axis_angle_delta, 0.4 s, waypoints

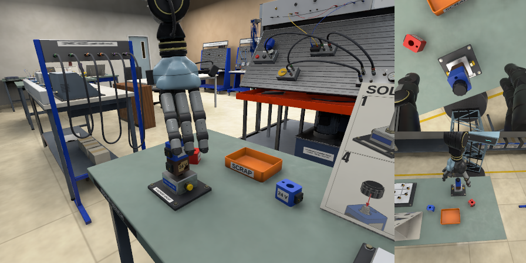R 716 -2 963, 4 0 -100, -13 -99 -1, 152, tips 0 -91 177, 30 91 178, 0 89 179, -30 124 158. Camera 574 -483 1135, 34 88 -33, 93 -37 -4

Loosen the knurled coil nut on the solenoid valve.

position: -1.8 0.3 0.6; rotation: -0.03 0.28 -0.96 7.5; gripper: 15.2; thumb: 0.0 0.4 -0.1; index: 0.0 -0.5 0.0; middle: 0.0 -0.3 -0.1
